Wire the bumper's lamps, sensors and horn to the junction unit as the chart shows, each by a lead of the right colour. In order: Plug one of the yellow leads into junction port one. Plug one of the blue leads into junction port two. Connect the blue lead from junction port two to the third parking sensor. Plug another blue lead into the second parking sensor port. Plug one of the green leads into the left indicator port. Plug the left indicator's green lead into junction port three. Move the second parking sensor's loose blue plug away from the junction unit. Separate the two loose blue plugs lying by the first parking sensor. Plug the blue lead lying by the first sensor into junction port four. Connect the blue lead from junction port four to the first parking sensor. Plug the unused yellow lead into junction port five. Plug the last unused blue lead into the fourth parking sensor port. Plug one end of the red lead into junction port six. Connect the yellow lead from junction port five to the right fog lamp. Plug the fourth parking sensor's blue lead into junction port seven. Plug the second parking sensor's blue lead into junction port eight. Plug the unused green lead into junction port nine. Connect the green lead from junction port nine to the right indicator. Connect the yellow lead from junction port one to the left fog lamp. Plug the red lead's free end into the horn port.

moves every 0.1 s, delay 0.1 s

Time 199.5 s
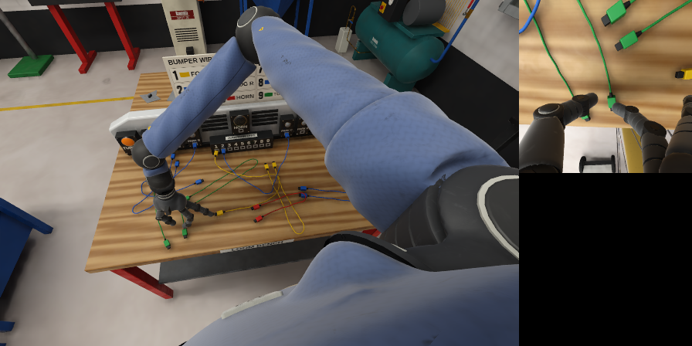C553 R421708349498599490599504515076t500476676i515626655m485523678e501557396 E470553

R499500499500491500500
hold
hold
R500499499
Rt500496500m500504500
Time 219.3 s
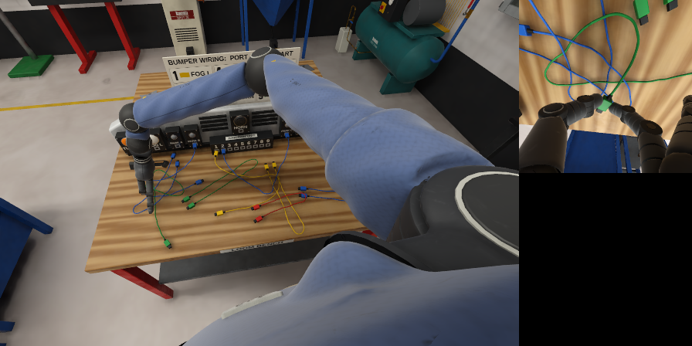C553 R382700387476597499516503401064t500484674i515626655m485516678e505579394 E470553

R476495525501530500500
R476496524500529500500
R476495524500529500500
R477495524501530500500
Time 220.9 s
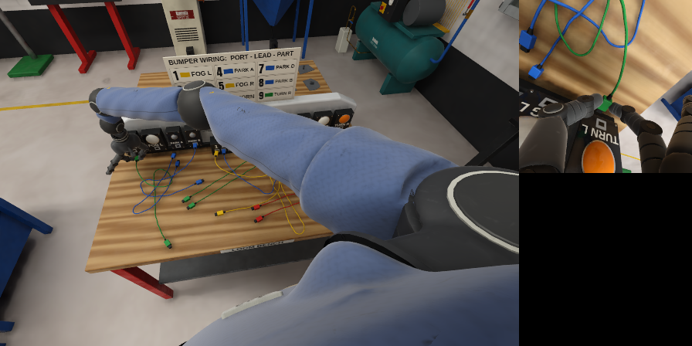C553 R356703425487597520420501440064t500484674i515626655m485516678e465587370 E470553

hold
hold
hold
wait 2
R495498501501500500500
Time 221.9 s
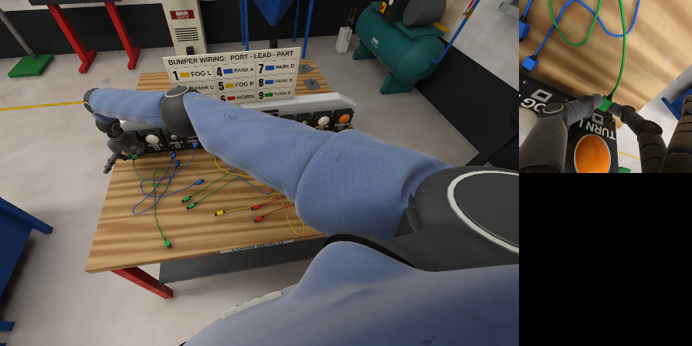C553 R351703428488597521420503440064t500484674i515626655m485516678e456586363 E470553

R499500504502500500500
R502495503
R503492500
hold
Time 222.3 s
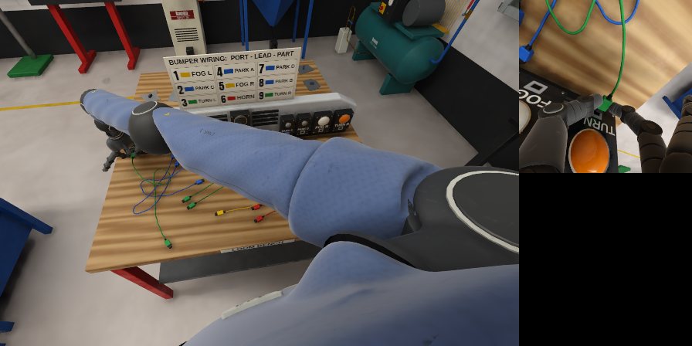C553 R349703432487597522420503440064t500484674i515626655m485516678e443586349 E470553

hold
R504498496
hold
hold
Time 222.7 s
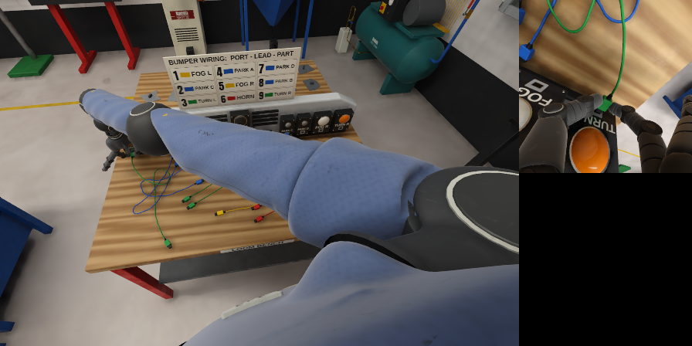C553 R349703432487597523420504440064t500484674i515626655m485516678e442586347 E470553

Re502501501
R504499495e506503508
hold
hold
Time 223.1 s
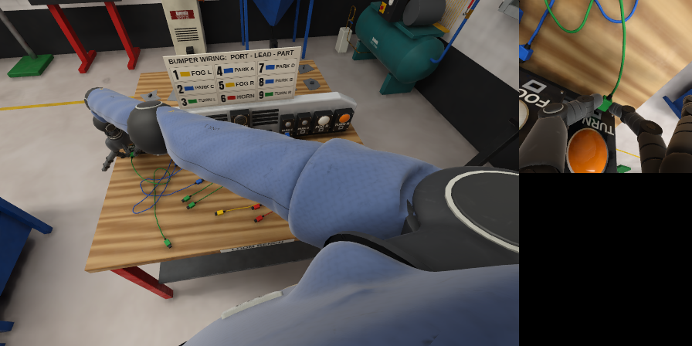C553 R349703431488597523420504440064t500484674i515626655m485516678e443586348 E470553

hold
hold
hold
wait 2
R505497496
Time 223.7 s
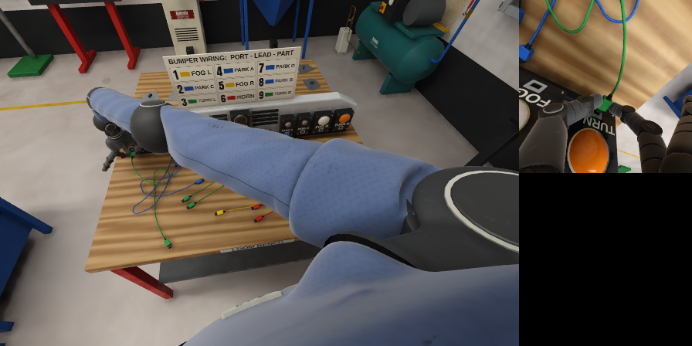C553 R349703431488597523420504440064t500484674i515626655m485516678e444586349 E470553

hold
R504497495
R504496495500500499500e504502504
Re505503505
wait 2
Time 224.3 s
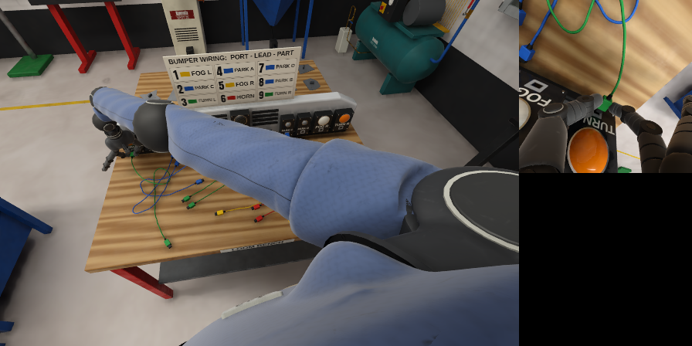C553 R349703431489597522420504440064t500484674i515626655m485516678e445586351 E470553

hold
hold
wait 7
Re505504504
R504496495501500500500
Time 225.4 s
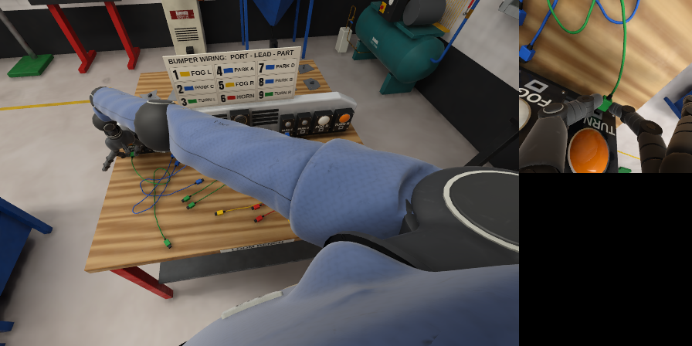C553 R349703431489597522420504440064t500484674i515626655m485516678e445586351 E470553

hold
hold
hold
hold
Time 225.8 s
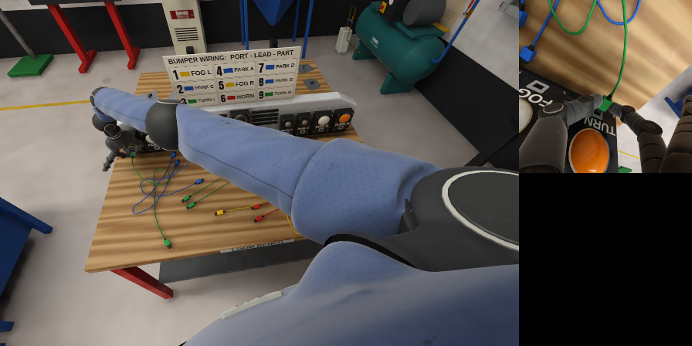C553 R349703431489597523420505440064t500484674i515626655m485516678e449589354 E470553

hold
hold
hold
hold
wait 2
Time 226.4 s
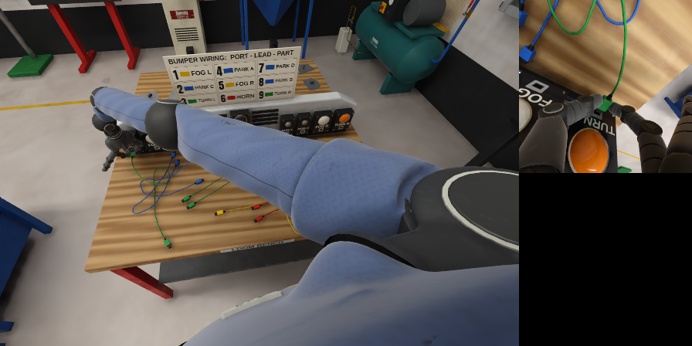C553 R349703431489597523420505440064t500484674i515626655m485516678e449589354 E470553

hold
hold
R504496496e503503502
hold
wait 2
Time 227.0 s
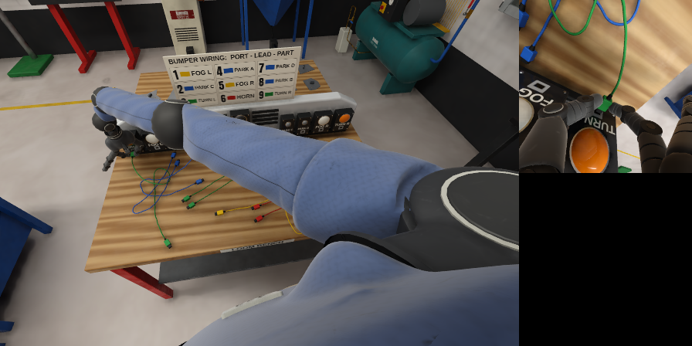C553 R349702431489597523420505440064t500484674i515626655m485516678e452590357 E470553

hold
R501497503500500501500e481489484
R500497508e479487482
R501498505500500500500e487492489
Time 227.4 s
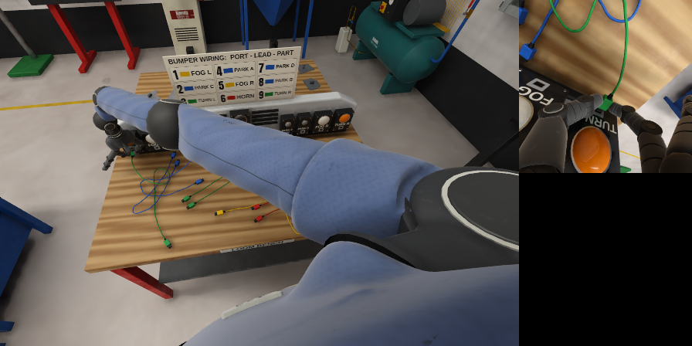C553 R349702433488597522420504440064t500484674i515626655m485516678e449589355 E470553

hold
hold
hold
R503497499
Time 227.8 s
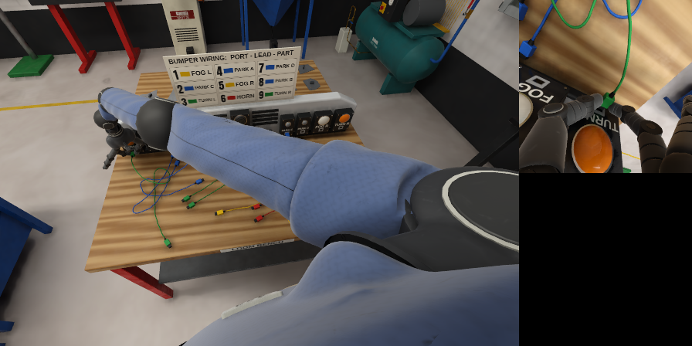C552 R348702434489597522420504440064t500484674i515626655m485516678e446586352 E470553

R503496496e509508506
R504497492e516514512
R505498489e519517513
R507498487e519517512
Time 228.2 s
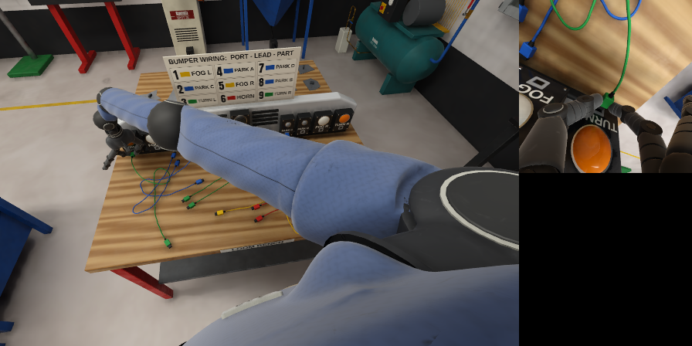C553 R349703432489597523420505440065t500484675i515626655m485516678e450590355 E470553

R511496487e520516513
R514498486498500501500e520516512
R515498487
R514499488498501500500
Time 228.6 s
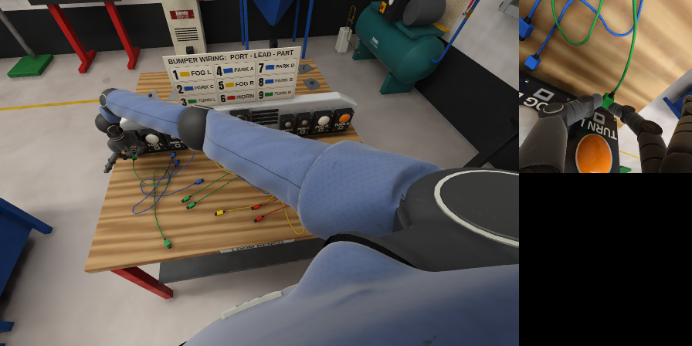C553 R353702428488597522420503440065t500484675i515626655m485516678e463599363 E470553

R509499492
hold
hold
R500499497499500500500
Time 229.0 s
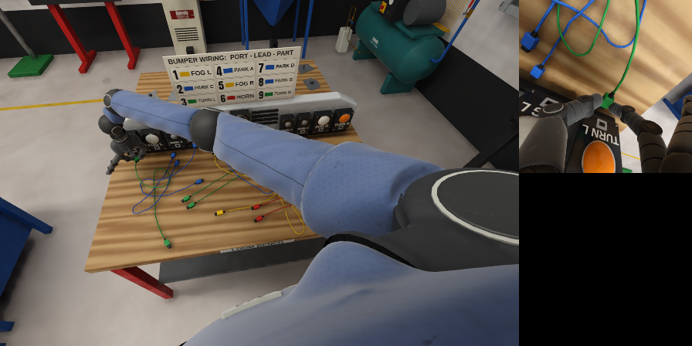C553 R356703425488597521419503441065t500484675i515626655m485516678e469603366 E470553

hold
R501498497500499500500
R503498491500494500500
R507500483500488499500
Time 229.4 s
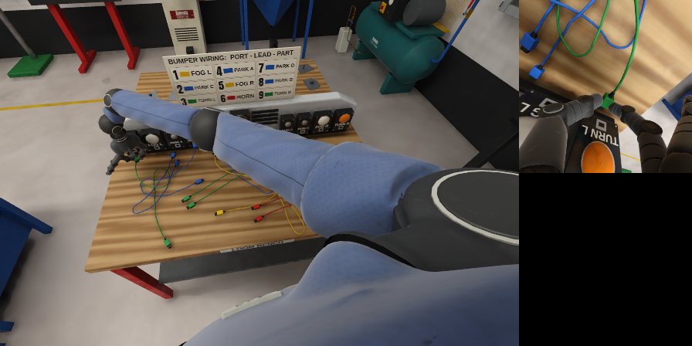C553 R356702425488597520420502440065t500484675i515626655m485516678e469603366 E470553

R512501474500481499500
R515500467500476500500
R517501464501473500500
R517502462500472499500
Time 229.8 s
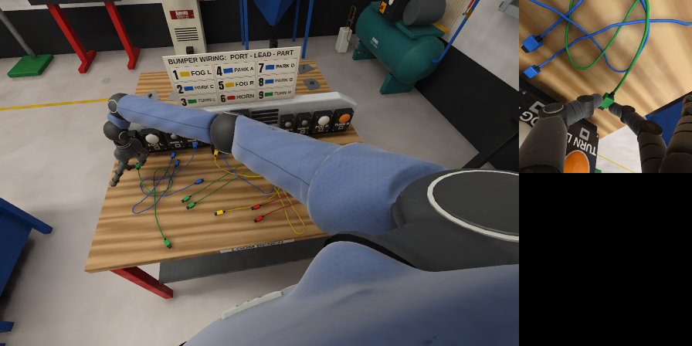C553 R361703413483597517442504419065t500484675i515626655m485516678e481610371 E470553

R516502462500472499500
R516502462500472499500
R516502462500472499500
R516502462500472499500
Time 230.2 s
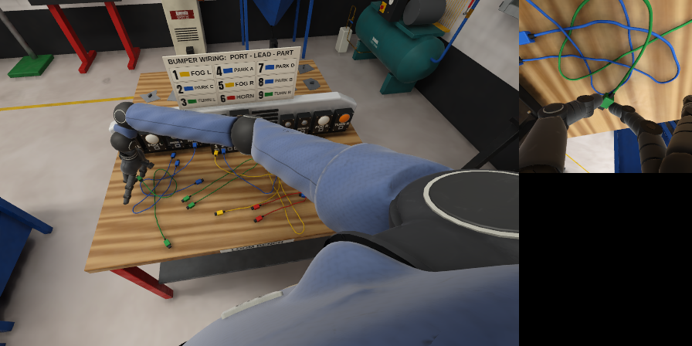C553 R368705397478597510479506402065t500484675i515626655m485516678e494616375 E470553

R516502463500472499500
R516501462500471500500e517497509
R516501463500471500500e515489513
R516501463500472500500e513488512
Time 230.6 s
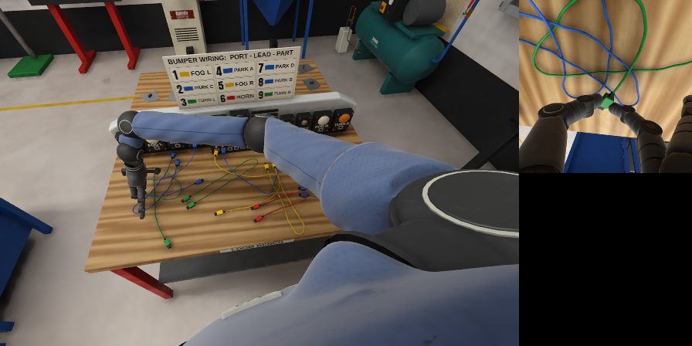C553 R375706382476597502521507402065t500484675i515626655m485516678e504618378 E470553

R515501462500472500500e509485512
R516501462500471500500e507486510
R516501463500471500500e505491507
R515502462499472500500
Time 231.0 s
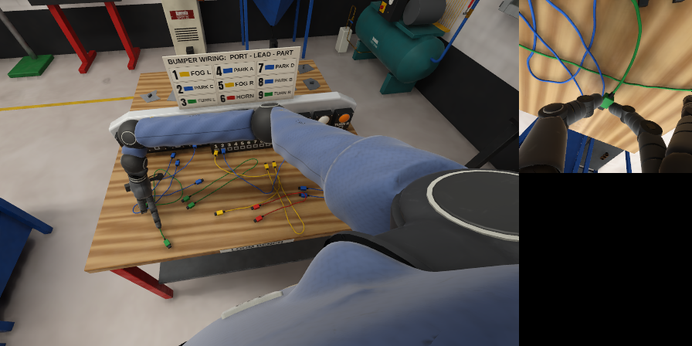C553 R382707366477597494558509419065t500484675i515626655m485516678e509612383 E470553

R515501463500472500500
R514501464500473500500
R511502469500477500500
R507505474500482500500
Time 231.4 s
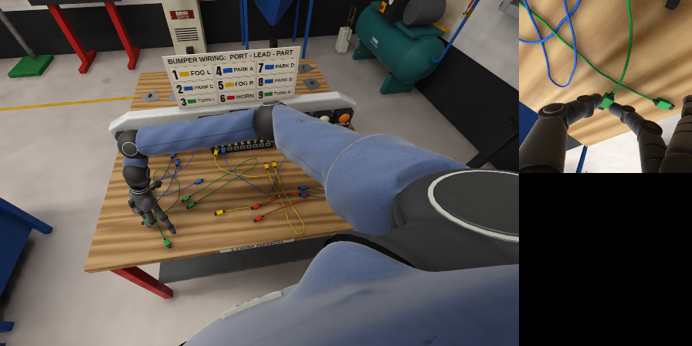C553 R389708351481597486585510448065t500484675i515626655m485516678e511611384 E470553

R500510481499489500500
R494514487499495499500
R494514493
R496511495500500500500
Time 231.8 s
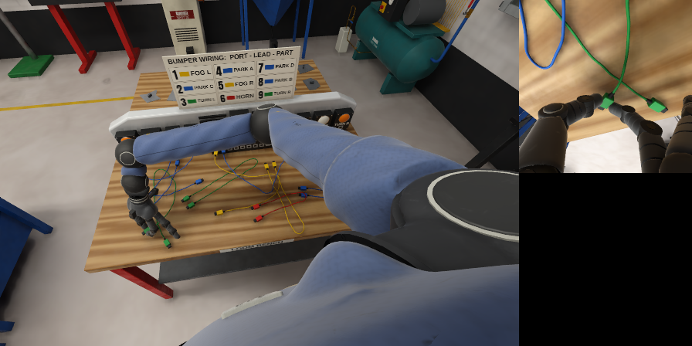C553 R389713344483597483592509461065t500484675i515626655m485516678e508612383 E470553

R499506497
hold
hold
R500499499
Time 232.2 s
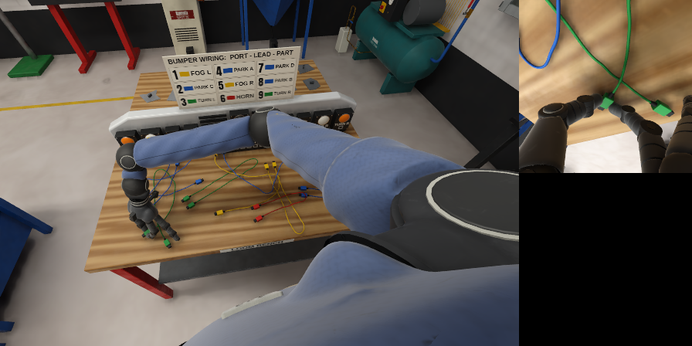C553 R388716343483597483591509461065t500484675i515626655m485516677e507614382 E470553

hold
hold
R500498499
R500497499
hold
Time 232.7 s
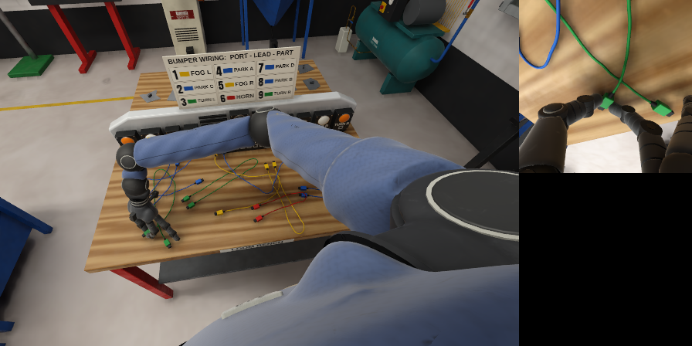C553 R389715343483597483591509460065t500484675i515626655m485516677e507614382 E470553

hold
hold
Rt500494500m500509500
Rt500490500m500508499
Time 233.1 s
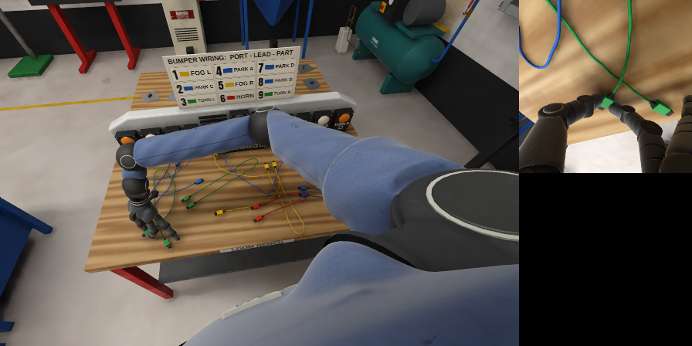C553 R388715343483597483591509460065t500484675i515626655m485516677e507614382 E470553

Rt500488500m500507498
Rt500495501m500505500
Rt500500501m500501501
Rt500503502m500499502
hold
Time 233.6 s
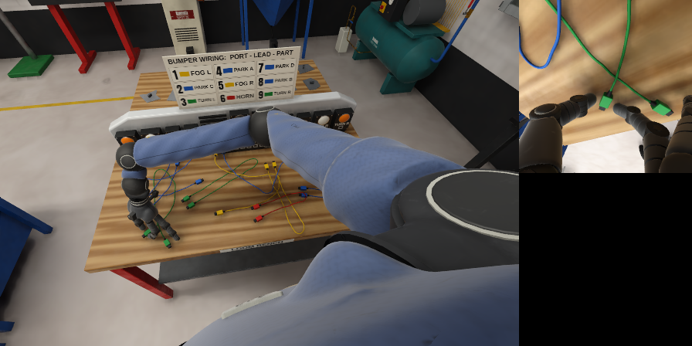C553 R388715343483597483591509460079t500474675i515626655m485525677e507614382 E470553

hold
hold
hold
R498487500
R496476502e495479509
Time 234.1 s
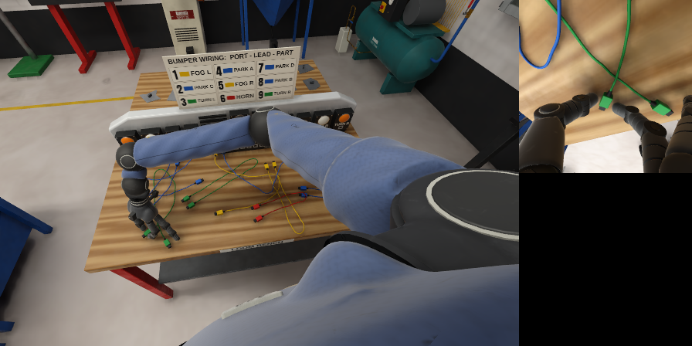C553 R388715343483597483591509460076t500476677i515626655m485523678e507614382 E470553

R493473506e491469512
R492478508e490476508
R494487505e494489503
Re498496501
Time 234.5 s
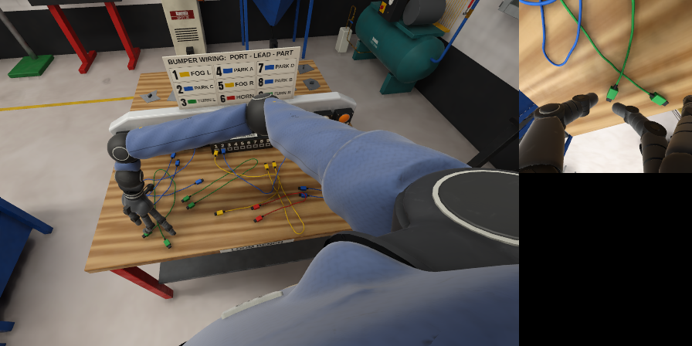C553 R386706346483597483591509460076t500476677i515626655m485523678e505605386 E470553

hold
hold
R503502496500496500500
R506505494500493500500
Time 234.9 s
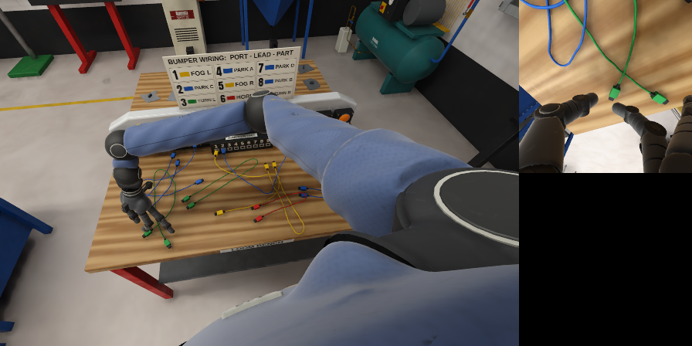C553 R386705346483597483591509460076t500476677i515626655m485523678e504603386 E470553

R506506493501492500500
R505505494501493500500
R503502496500496500500
hold
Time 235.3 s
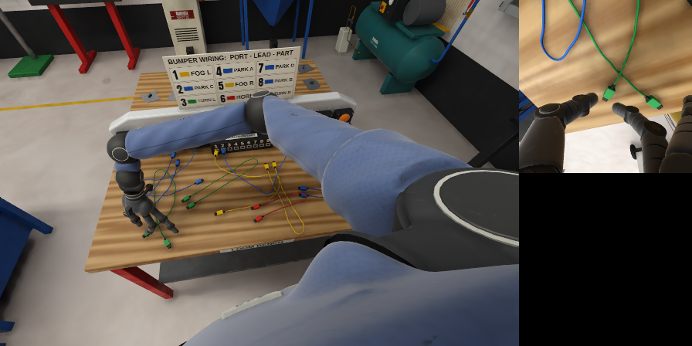C553 R388708344485597482595509470076t500476677i515626655m485523678e504604386 E470553

hold
hold
R502508497500499500500
R504517497
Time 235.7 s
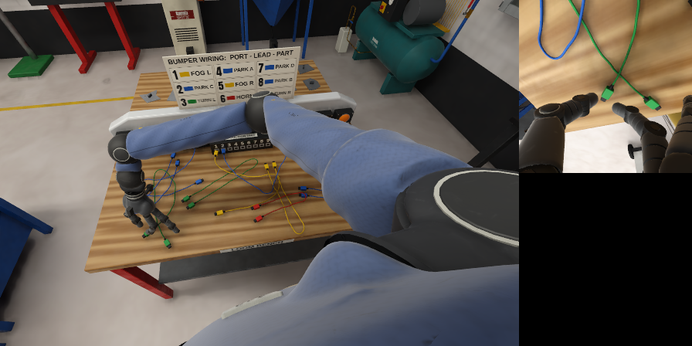C553 R388708344485597481595509471076t500476677i515626655m485523678e505604386 E470553

R503519498
R501514499
R500508498
R500502498
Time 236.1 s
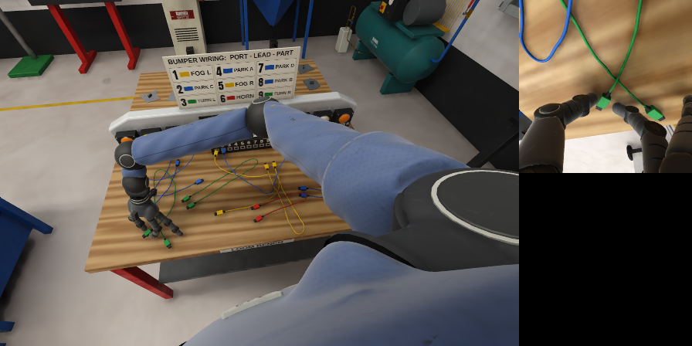C553 R390716344485597481596509472076t500476677i515626655m485523678e505607384 E470553

hold
hold
Rt500508500m500492500
hold
hold
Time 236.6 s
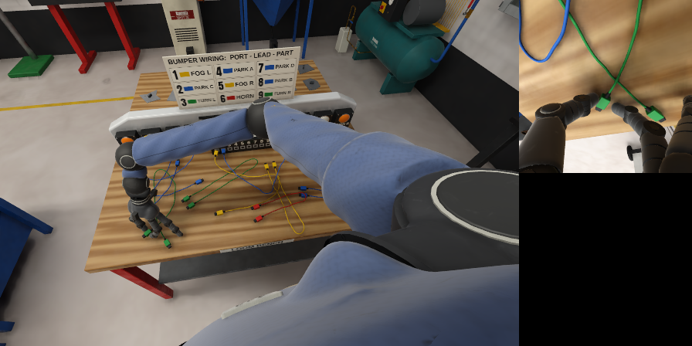C553 R390716344485597481596509472071t500479677i515626655m485520678e505608384 E470553

hold
Rt500504499m500495499
Rt500505498m500493499
Rt500507498m500491498
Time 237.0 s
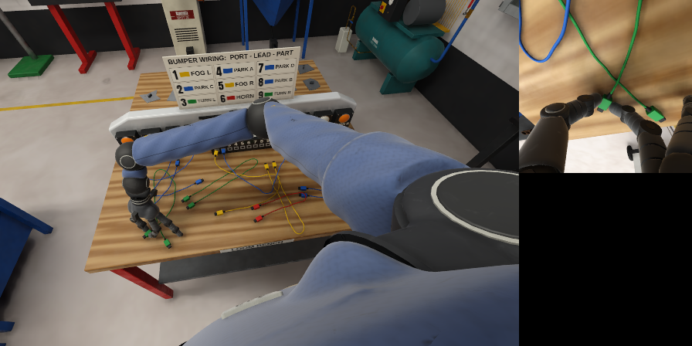C553 R390716344485597481596509472066t500483677i515626655m485517679e505608384 E470553

Rt500507497m500489497
Rt500508497m500488496
Rm500487495
hold
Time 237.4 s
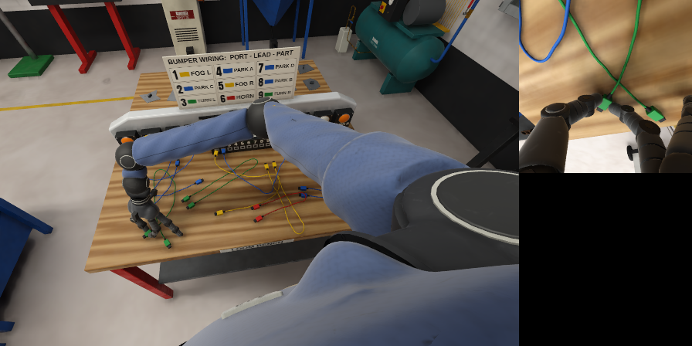C553 R390716344485597481596509472065t500484677i515626655m485516679e505608384 E470553

hold
R500490499
R500480499
R499475499
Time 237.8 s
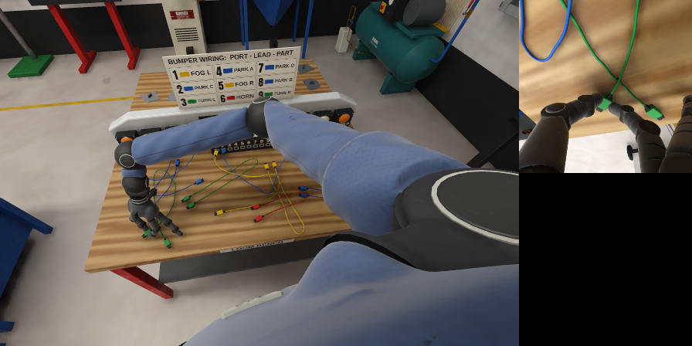C553 R390713344485597481596509472065t500484677i515626655m485516679e506607384 E470553

R500476498
R499484499
R499493499
hold
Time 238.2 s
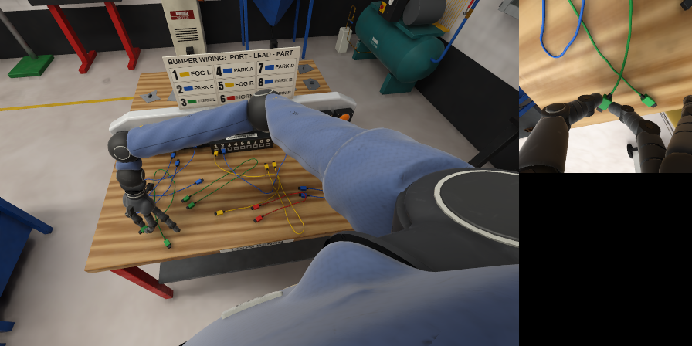C553 R390706344485597481596510472065t500484677i515626655m485516679e506603387 E470553

hold
hold
R497498504500505500500
R494497512500512500500
R491496520500519500500
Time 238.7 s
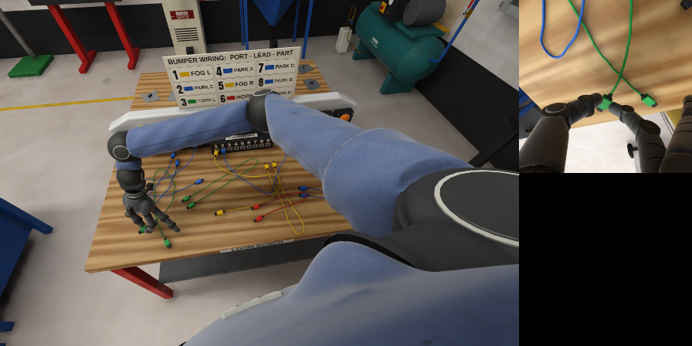C553 R389705345484597481595509469065t500484677i515626655m485516679e506603387 E470553

R488495525500524500500
R486494529501527499500
R486494530501528499500
R485494530500528500500
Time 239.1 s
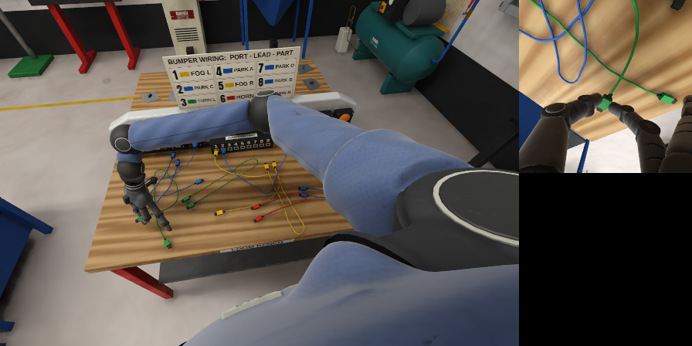C553 R384704355480597487580508440065t500484677i515626655m485516679e506604386 E470553

R486494529500528500500
R486494530501529500500
R486494529501529500500
R486494529501528500500
